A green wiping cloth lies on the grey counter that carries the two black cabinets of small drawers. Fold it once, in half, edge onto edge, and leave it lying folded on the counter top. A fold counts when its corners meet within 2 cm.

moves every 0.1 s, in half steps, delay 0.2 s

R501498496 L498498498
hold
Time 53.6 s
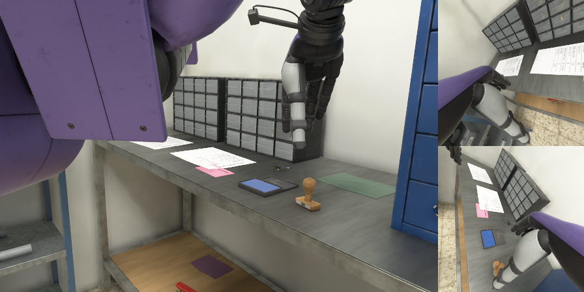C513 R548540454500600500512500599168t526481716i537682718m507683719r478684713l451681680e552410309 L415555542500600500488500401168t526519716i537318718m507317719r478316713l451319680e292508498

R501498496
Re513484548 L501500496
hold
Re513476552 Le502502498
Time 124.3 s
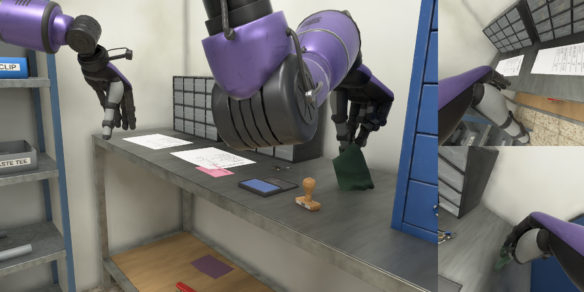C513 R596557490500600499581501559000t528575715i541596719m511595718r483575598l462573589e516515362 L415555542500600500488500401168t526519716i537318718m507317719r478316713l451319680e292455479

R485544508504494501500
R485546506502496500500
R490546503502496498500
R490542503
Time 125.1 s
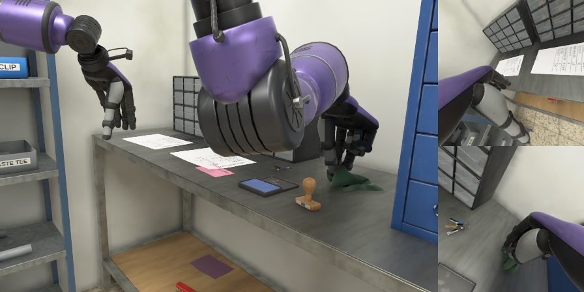C513 R590577494501600500577500564000t528575715i541596719m511595718r483575598l462573589e511517360 L415555542500600500488500401168t526519716i537318718m507317719r478316713l451319680e292455479

hold
R500498498
hold
hold
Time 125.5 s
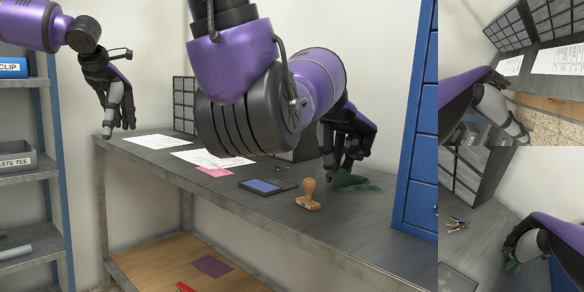C513 R590579494501600500577499564000t528575715i541596719m511595718r483575598l462573589e511518359 L415555542500600500488500401168t526519716i537318718m507317719r478316713l451319680e292455479

hold
hold
hold
hold
hold
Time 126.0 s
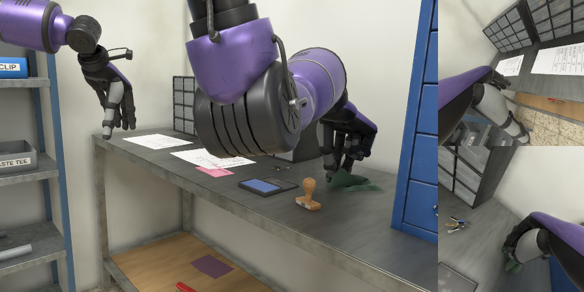C513 R590579494501600501577499564000t528575715i541596719m511595718r483575598l462573589e510518359 L415555542500600500488500401168t526519716i537318718m507317719r478316713l451319680e292455479

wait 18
R498500498
R498502498
hold
R500500498
Rr499501500l500500501
R501496496t500507498i499494498m500496498r499499503l501499503
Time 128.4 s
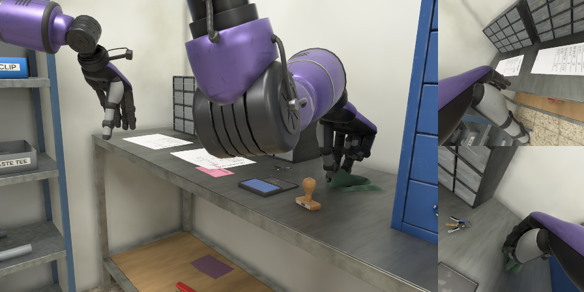C513 R590579495501600501577499564000t528575715i541596719m511595718r483575598l462573589e510518359 L415555542500600500488500401168t526519716i537318718m507317719r478316713l451319680e292455479

Rt499494501i500502500m500504500r500497510l502497509
Rt499487502i500506500m500508501r501494511l502495510
R498502498t499486503i500506501m500508502r500497512l501497510
Rr500499508l500499507
Rt500494500i501505500m500505500r500500503l501500503
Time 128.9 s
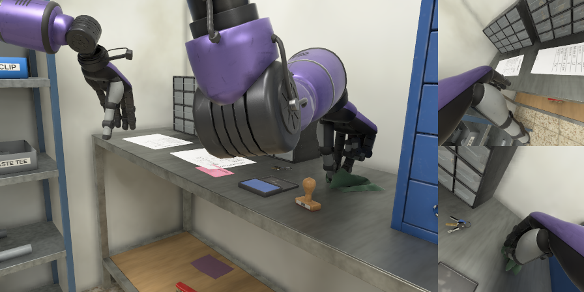C513 R590579494501600501577499564008t527566717i541600719m511600718r483570609l463568599e510518359 L415555542500600500488500401168t526519716i537318718m507317719r478316713l451319680e292455479

R500500498t500496500m500503500r500501502l501501502
hold
hold
R498500498t500496500i500503500m500504500
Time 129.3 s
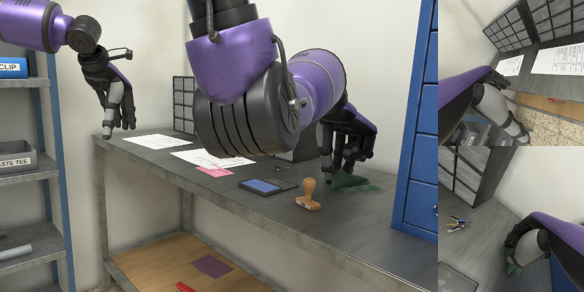C513 R590579494501600501577499564021t526559717i542605719m511606719r483570615l463568604e510518359 L415555542500600500488500401168t526519716i537318718m507317719r478316713l451319680e292455479

Rt500496500
R498502498t500496500
Rt500497500
Rt500494500i500504500m500504500
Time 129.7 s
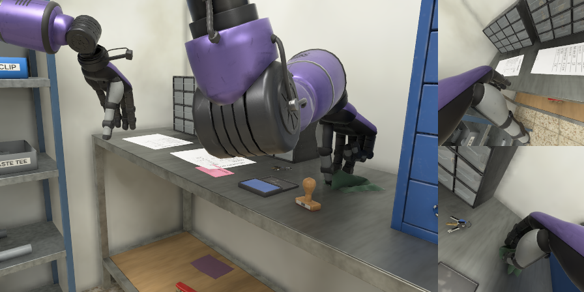C513 R590580494501600501577499564028t526555718i542609719m511609719r483571616l463569605e510518359 L415555542500600500488500401168t526519716i537318718m507317719r478316713l451319680e292455479

Rt500493500
hold
R501502496
Rt501494500i500504500m500503500
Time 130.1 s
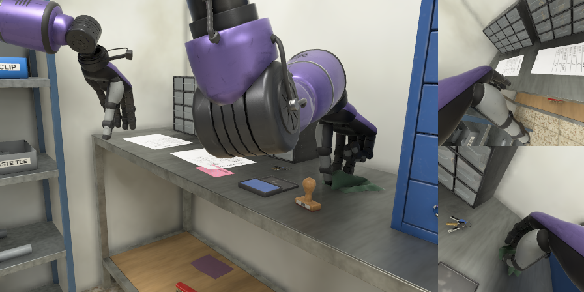C513 R590580495501600501577499564036t526551717i542612719m511613719r483571616l463569605e510518359 L415555542500600500488500401168t526519716i537318718m507317719r478316713l451319680e292455479

hold
Rt500492501i500506501m500506500
R498500498t500493501i500504500
Rt500491501i500506500m500506500
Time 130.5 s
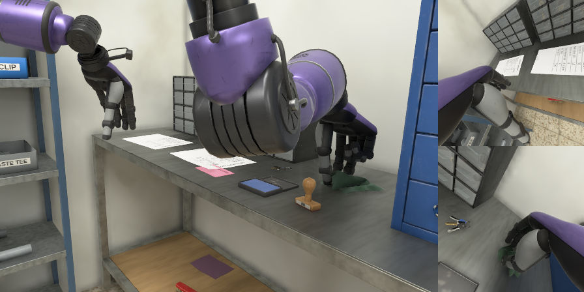C513 R590580494501600500577499564045t526545717i542616719m511616719r483571616l463569605e510518359 L415555542500600500488500401168t526519716i537318718m507317719r478316713l451319680e292455479

Rt501492500m500504500
hold
hold
Rt500497500i500503500m500503500
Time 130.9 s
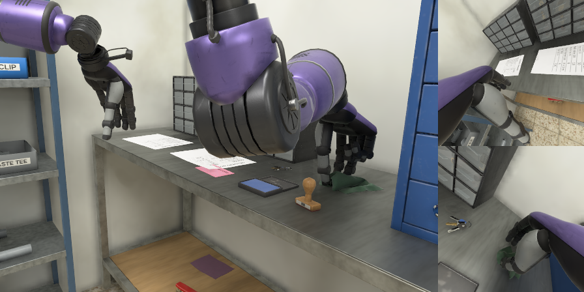C513 R590580495501600500577499564059t526537718i542623719m511623719r483571616l463569605e510518359 L415555542500600500488500401168t526519716i537318718m507317719r478316713l451319680e292455479

Rt500498500
hold
Rt500500501
Rt500501501
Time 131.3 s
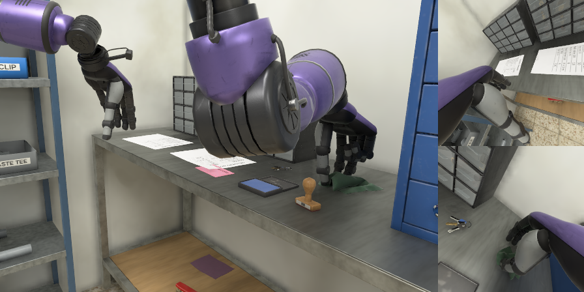C513 R590580495501600500577499564065t527535718i542626719m511626719r483571616l463569605e510518359 L415555542500600500488500401168t526519716i537318718m507317719r478316713l451319680e292455479

hold
R501502496t500501500
R500496498500500500500t500502500
hold
R500492498t499502500
R501486496
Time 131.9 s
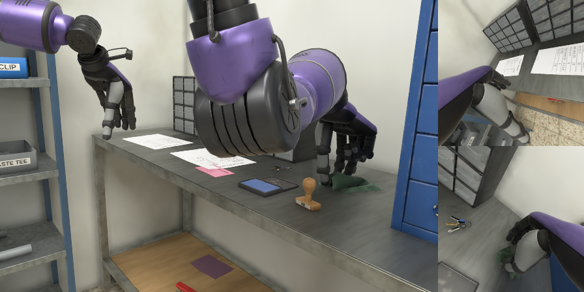C513 R590579495500600500577500564063t527537718i542626719m511626719r483571616l463569605e511517360 L415555542500600500488500401168t526519716i537318718m507317719r478316713l451319680e292455479

R501476496t500501500
R500470498
R503464496
R511454491500504500500
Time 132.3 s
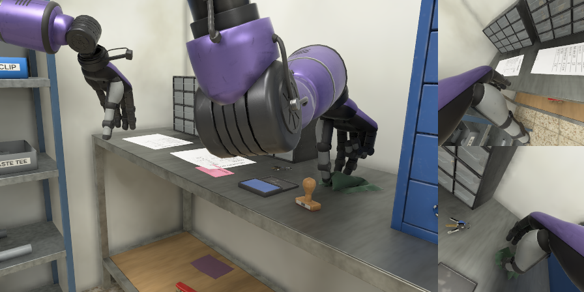C513 R590575494501600501577499564062t526538718i542626719m511626719r483571616l463569605e511517359 L415555542500600500488500401168t526519716i537318718m507317719r478316713l451319680e292455479

R520446487500510500500
R531448482500520502500
R542456478500526502500
R548468472498528502500
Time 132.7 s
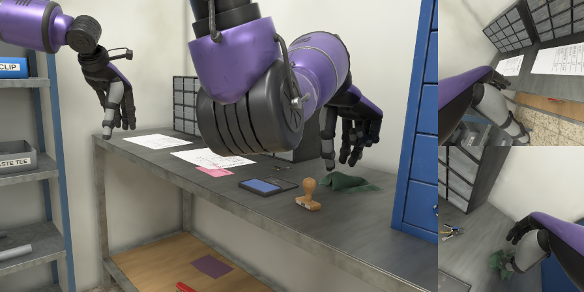C513 R594565492501600502582498558062t526538718i542626719m511626719r483571616l463569605e511517361 L415555542500600500488500401168t526519716i537318718m507317719r478316713l451319680e292455480

R553476471498528502500
R555484467498528502500
R555490467496526499500
R548494472496524497500
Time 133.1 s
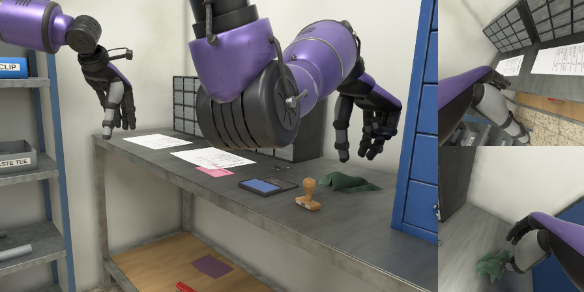C513 R603560487500600502591499542062t526538718i542626719m511626719r483571616l463569605e511517365 L415555542500600500488500401168t526519716i537318718m507317719r478316713l451319680e292455479

R540498477498520498500
R529498482498514498500
R520500485498510498500
R511498491498506498500
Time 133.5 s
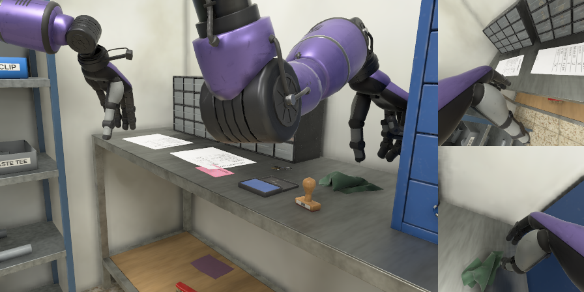C513 R613560482499600501596500527062t526538718i542626719m511626719r483571616l463569605e512515370 L415555542500600500488500401168t526519716i537318718m507317719r478316713l451319680e292455479

hold
hold
Rt500502500i500499500m500499500
R494498497500508498500t500503500i499499500
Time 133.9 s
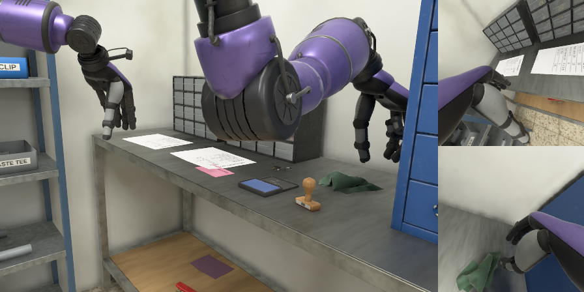C513 R615560481500600501597500523062t526538718i542626719m511626719r483571616l463569605e513515371 L415555542500600500488500401168t526519716i537318718m507317719r478316713l451319680e292455479

R488498498502518498500t500509498i499496499m500496499r500500497l500500497
R480498501504528499500t500503500i500499500m500499500r500500499l500500499e479494552
R475496505502534498500t500507499i500496500m500496499r500500497l500500498e491490549
R471496504503538496500t500498500i500498500m500498500r500500502l500500501e502488547
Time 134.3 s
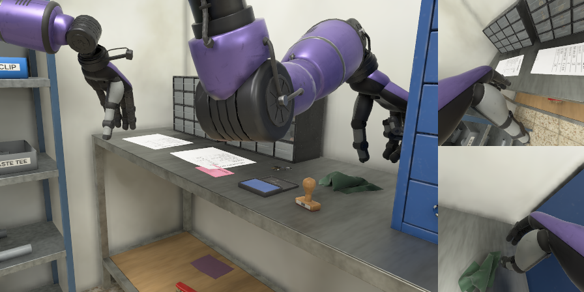C513 R613560481501600502599499515053t526544717i541623719m511624719r483571614l463569603e510515373 L415555542500600500488500401168t526519716i537318718m507317719r478316713l451319680e292455479

R473498502501538496500t500502500i500499500m500498500r500500501e512486544
R473500502500538498500t500496501r500500502e515482551
R475498503502536500500e507480562
R475498505502536500500e513478562
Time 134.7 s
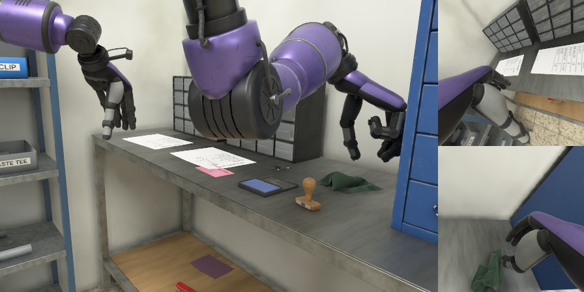C513 R607559482506600504598495482050t526545717i541622719m511621719r483570615l462569604e508515378 L415555542500600500488500401168t526519716i537318718m507317719r478316713l451319680e292455479

R473502504502536500500t500499500e513476566
R475502503502538500500e498476574
R475504503502538502500
R475506505502536502500
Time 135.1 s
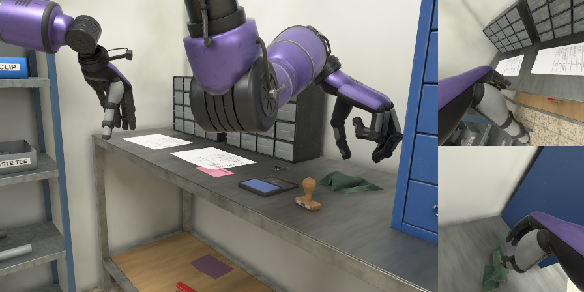C513 R603559483509599506591494458053t526542718i541622719m511621719r483570615l462569604e507514383 L415555542500600500488500401168t526519716i537318718m507317719r478316713l451319680e292455479

R473510504500536500500
R477512503500538498500
R479516503502538498500
R486520502502538498500
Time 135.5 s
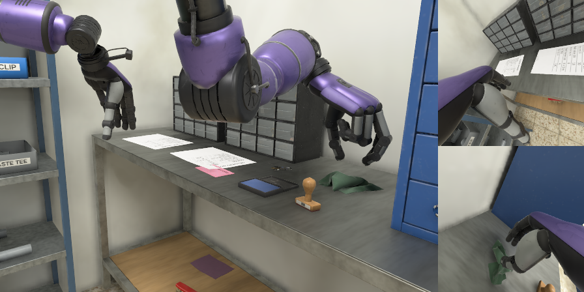C513 R597562484512599505573495432053t526542718i541622719m511621719r483570615l462569604e500510398 L415555542500600500488500401168t526519716i537318718m507317719r478316713l451319680e292455479

R488522502502538498500
R490522501502538498500
R492522499502536498500
R494522499502534498500
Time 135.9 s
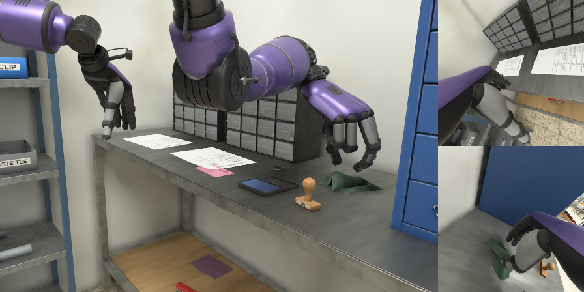C513 R595566485515599504553496415053t526542718i541622719m511621719r483570615l462569604e498506406 L415555542500600500488500401168t526519716i537318718m507317719r478316713l451319680e292455479

R496522499502532498500
R496522499502520500500
R496522497
R499518496
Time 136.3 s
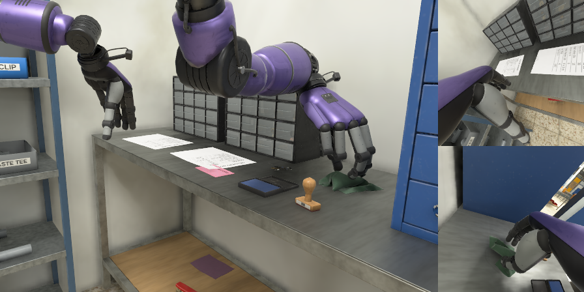C513 R594572485518598502529496404053t526542718i541622719m511621719r483570615l462569604e498499418 L415555542500600500488500401168t526519716i537318718m507317719r478316713l451319680e292455479

R501516496
R500512498
R498512498
R498508498
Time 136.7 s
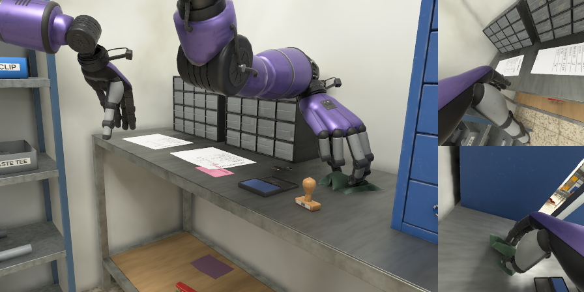C513 R594576485517598502529497404053t526542718i541622719m511621719r483570615l462569604e499499418 L415555542500600500488500401168t526519716i537318718m507317719r478316713l451319680e292455479

R499504496
hold
hold
hold
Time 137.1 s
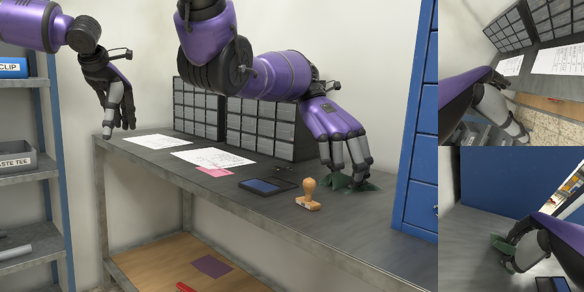C513 R594578485517598502529497404053t526542718i541622719m511621719r483570615l462569604e499499417 L415555542500600500488500401168t526519716i537318718m507317719r478316713l451319680e292455479

R500500498
R500502498
R500504498
hold
R499502496
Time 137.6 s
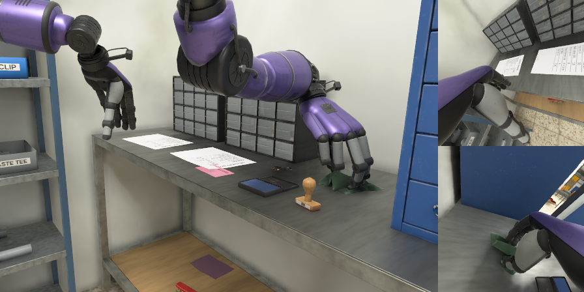C513 R594578485517598502529497404053t526542718i541622719m511621719r483570615l462569604e499499418 L415555542500600500488500401168t526519716i537318718m507317719r478316713l451319680e292455479

R499502496
hold
R500502498
R498504498
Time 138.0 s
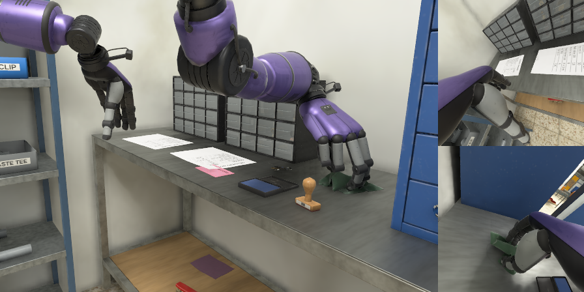C513 R594579485517598502529497404053t526542718i541622719m511621719r483570615l462569604e499499418 L415555542500600500488500401168t526519716i537318718m507317719r478316713l451319680e292455479

R498504498
R499506496
hold
R501508496500500500500t500496500i500502500m500504501
R501508494
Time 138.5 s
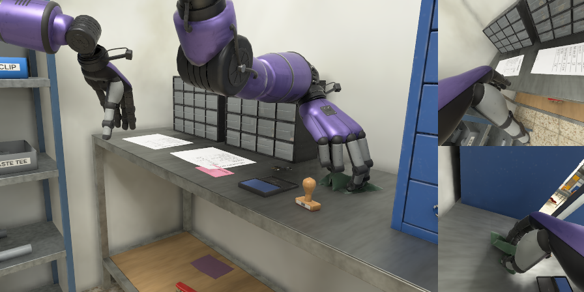C513 R594580485517598502529497404053t527543718i541622719m511621719r483570615l462569604e499499417 L414555542500600500488500401168t526519716i537318718m507317719r478316713l451319680e292455479

R501508492502498498500t500493500i500504500m500508501
R501508492t499493500m500509501
R501508490500498500500t499491500i500504500m500512502
R501508490t500493500i500503500m500511502
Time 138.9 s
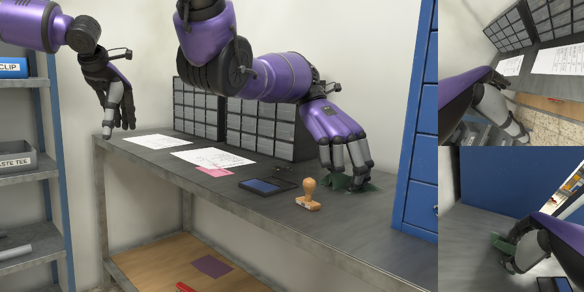C513 R594580484518598504530498405059t527539717i541625719m511623718r483570615l462569604e498500416 L414555542500600500488500401168t526519716i537318718m507317719r478316713l451319680e292455479

R501508490t500492500i500505500m500513502
R501508490t500493500m500511502
R502508488t500492500i500504500m500513502
R501508490502498500500i500503500
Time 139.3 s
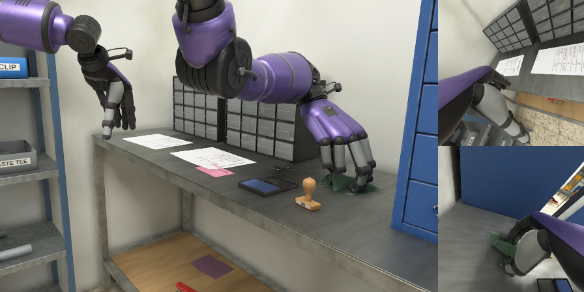C513 R595580484517598503530498405072t526532717i541629719m511630718r483570615l462569604e498500416 L415555542500600500488500401168t526519716i537318718m507317719r478316713l451319680e292455479

R501508490t500493500i500504500m500511502
R503508490i500503500m500510502
R504508488t500495500i500505500m500512502
R504510488t500498500
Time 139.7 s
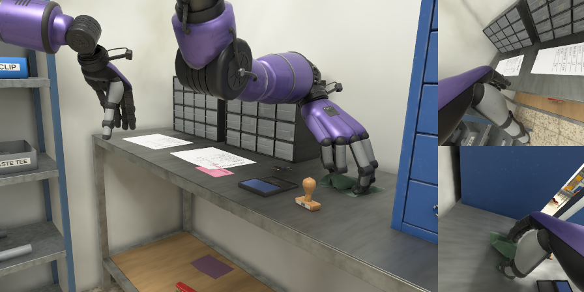C513 R595580483517598504531498405086t526523717i541634719m511637718r483570615l462569604e498501415 L414555542500600500488500401168t526519716i537318718m507317719r478316713l451319680e292455479

Rt501497501i500505500m500512502
R501508490t501498501
R502508488t501496500i500504500m500512502
R504508488502498500500
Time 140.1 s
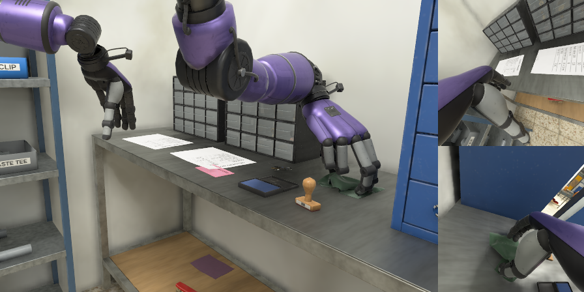C513 R596580482517598503531498405098t526519718i542641719m511645719r483570615l462569604e499501414 L414555542500600500488500401168t526519716i537318718m507317719r478316713l451319680e292455479

Rt501500500i500499500m500506501
Rt500506500i500496500m500498500r500500498l501500499
Rt500511500i500494500m500494500r500500495l501501496
Rt500515500i499494500m500492500r500500495
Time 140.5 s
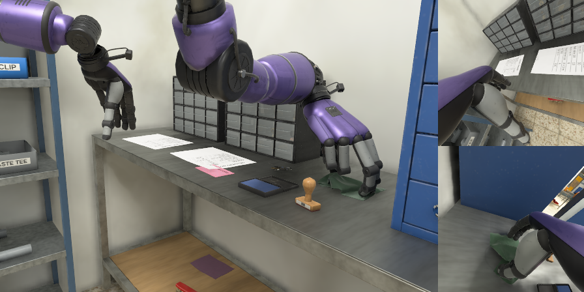C513 R596580481517598503532498405105t527515717i542643719m511649719r483570615l462569604e499502413 L414555542500600500488500401168t526519716i537318718m507317719r478316713l451319680e292455479

Rt500511500r500500495l501501496
Ri500496500m500493500r500500495l501501496
Rt500503500i500496500m500493500r500501495l501501496
Rr500501495l500501496
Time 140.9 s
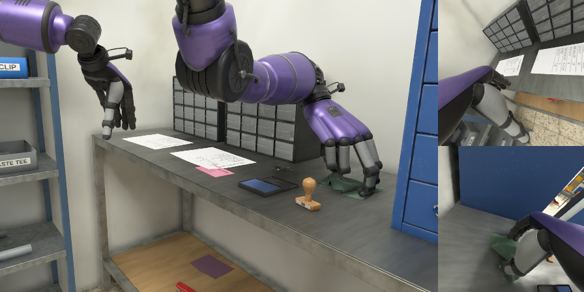C513 R597580481517598504532498405085t527529718i541636719m511645719r483570610l463570599e499502413 L415555542500600500488500401168t526519716i537318718m507317719r478316713l451319680e292455479

Ri500497500m500495501r499501495l500501496
Rt499503500i500497500
R499508496t499500500i500501500m500498500r500500499l501500499
R499508494504500501500m499497500r500500505l502497504
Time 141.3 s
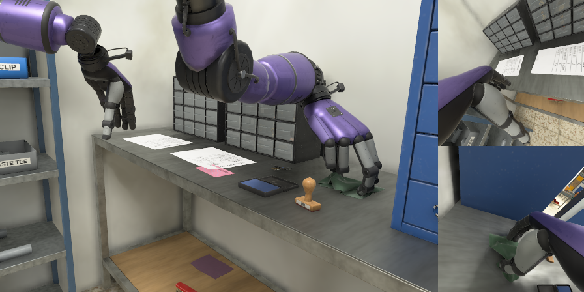C513 R597580481517598504532498405078t527531718i541631719m511639719r483571603l462572593e499502413 L414555542500600500488500401168t526519716i537318718m507317719r478316713l451319680e292455479

Rt499489500i501513500m500505500r500499507l500499506
R499508492t500496500i501504500m500498501l500499505
R501506492t500489500i500509500m500508501r500500504l500499503
R501506490t500496500i500501500m499505502r500500504l500500503
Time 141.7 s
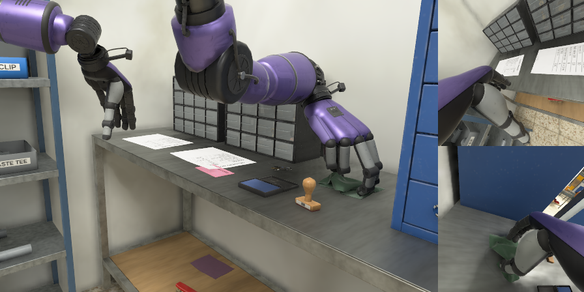C513 R597580480517598504532499405082t526529718i541635719m511638718r483570607l463570597e498503412 L414555542500600500488500401168t526519716i537318718m507317719r478316713l451319680e292455479

R501506492t500487500i500509500m499516502r500500504l500500503
R501506490t500499500i500501500m499511502r500500504l500500503
R501508490t500494500i500508500m500520502
R501508490t500501500i500502500m500513502l501499502
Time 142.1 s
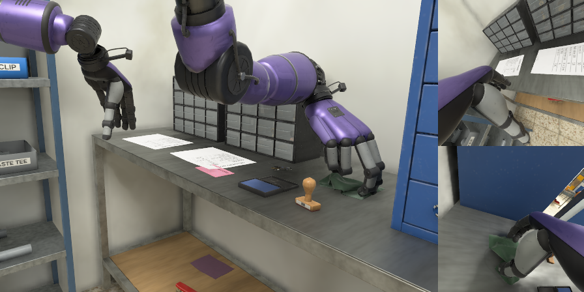C513 R597580480517598504532499405097t526518718i542643719m511640718r483570613l462570601e498503412 L415555542500600500488500401168t526519716i537318718m507317719r478316713l451319680e292455480

R501508490t500492500i500510500m500522501
R502508488504498501500t500498500i500502500m500513501
R502508488t500491500i500509500m500518500
R501508490t500496500i500504500m500510500
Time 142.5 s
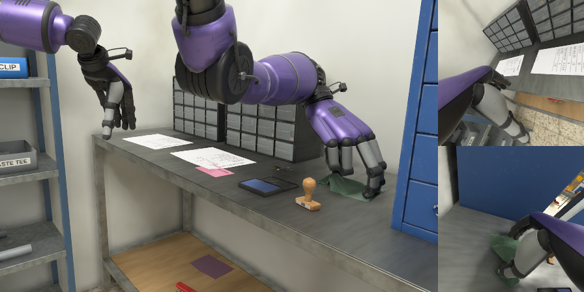C513 R598580479517598504532498405112t526514718i542650720m511655719r483570615l463568604e499503412 L414555542500600500488500401168t526519716i537318718m507317719r478316713l451319680e292455479

R501508490t500489500i500511500m500516500
Rt500495500i500504500m499507500
R501506490t500490500i500508500m499510500
R503506490t500492499m499505500
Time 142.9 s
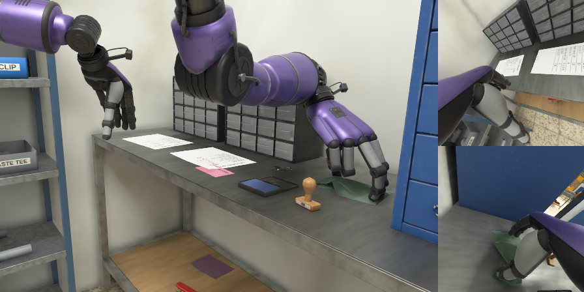C513 R598580477517598504532498405138t526503718i542661720m511673719r483570615l463568604e499504410 L414555542500600500488500401168t526519716i537318718m507317719r478316713l451319680e292455479

R503506490t501490499i500506499m500506500
R501506492t500495500i500505500m500504501
R501506490
R501504490i500503500
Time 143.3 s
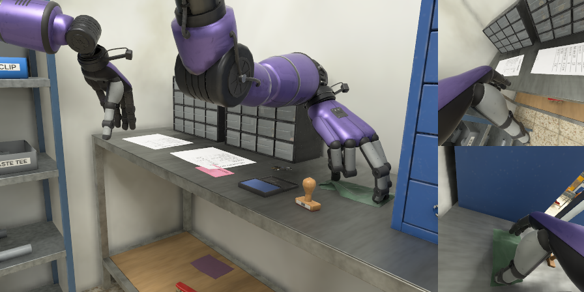C513 R599580476517598504532498405154t526492717i542668719m511677718r483570615l463568604e499504410 L414555542500600500488500401168t526519716i537318718m507317719r478316713l451319680e292455479

R501506490t500499500i500503500m500503501
R503506490m500502501
Rm500501500
Rm499500500
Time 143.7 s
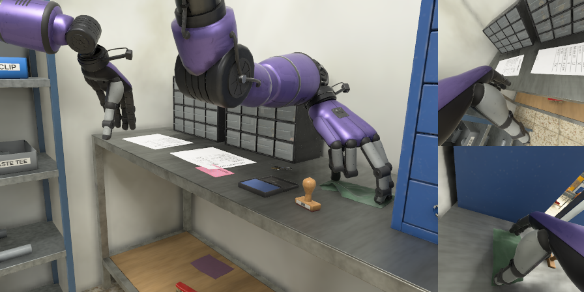C513 R599580476517598504532498405159t526491718i542673719m511679719r483570615l463568604e499504409 L415555542500600500488500401168t526519716i537318718m507317719r478316713l451319680e292455479

Rm500499500
Rm500498501
R499498496500500500500t500499500i499501500
R499496496502500500500t500498500m500497501
R501496496506498501500t500499500
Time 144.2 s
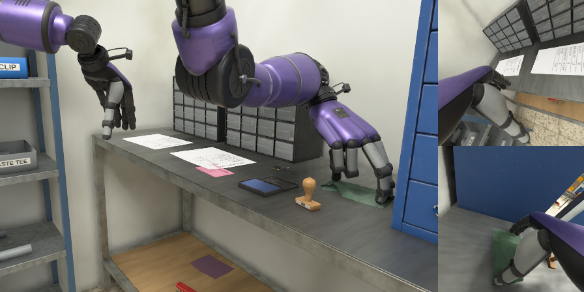C513 R599580475517598504532498405160t526490717i542674720m511679719r483570615l463568604e499505409 L414555542500600500488500401168t526519716i537318718m507317719r478316713l451319680e292455479

R499494494
R499492496m500499500
R500488498
R500484500
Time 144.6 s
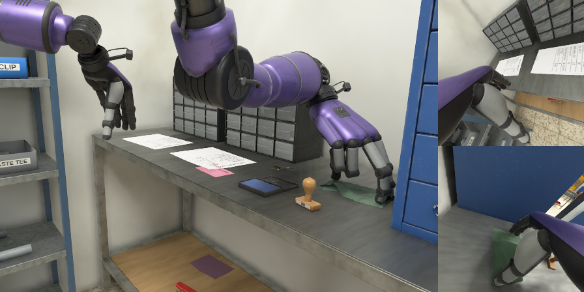C513 R599579475517598505533499406161t526489717i541675720m511676720r483570615l463568604e498506408 L415555542500600500488500401168t526519716i537318718m507317719r478316713l451319680e292455479

R498480500500494502500
R500480500497484506500
R502480498497476508500
R502482498497470510500
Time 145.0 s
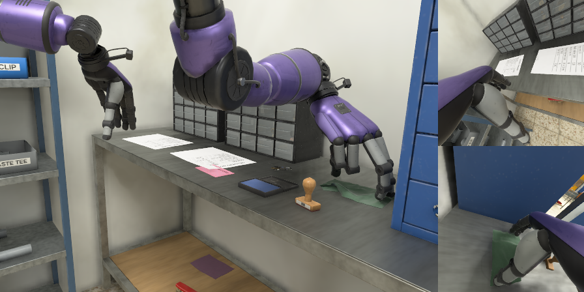C513 R599576475516599506536500407160t526489717i541675720m511676720r483570615l463568604e498506406 L415555542500600500488500401168t526519716i537318718m507317719r478316713l451319680e292455479

R500482500495468509500
R502482500495468509500
R502480502497470510500
R500484502496470512500
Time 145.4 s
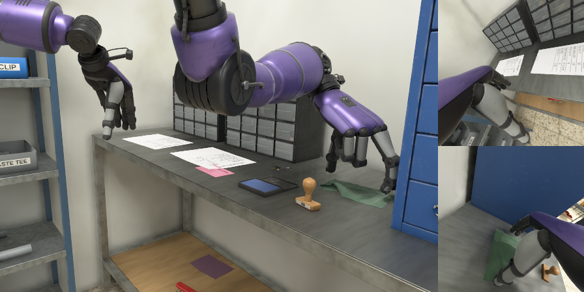C513 R599573476508600505554500416160t526489717i541675720m511676720r483570615l463568604e499508402 L415555542500600500488500401168t526519716i537318718m507317719r478316713l451319680e292455479

R497486506497474510500
R497490504497480506500
R498494502500490502500
hold
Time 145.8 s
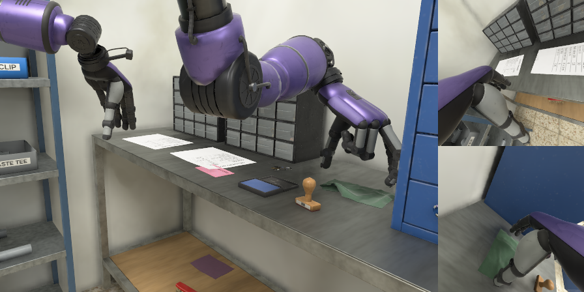C513 R598569477499600502573502431161t526489717i541675720m511676720r483570615l463568604e502510398 L415555542500600500488500401168t526519716i537318718m507317719r478316713l451319680e292455479

R500498498502500500500
hold
hold
Ri499500500m500495500
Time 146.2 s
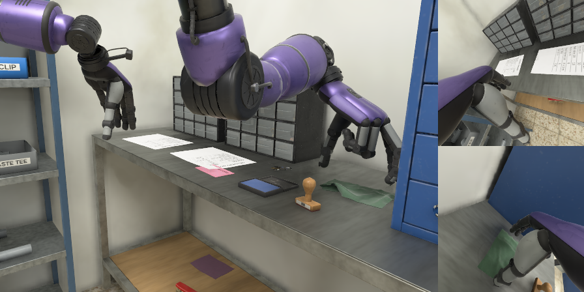C513 R598569477498600502575502434160t526489717i541675720m511676720r483570615l463568604e502510397 L415555542500600500488500401168t526519716i537318718m507317719r478316713l451319680e292455479

Rt500498500i495503500m498461493
Rt500495499i490505499m497427467
Rt500494499i489505498m500418430
Rt500495499i491503498m502447425
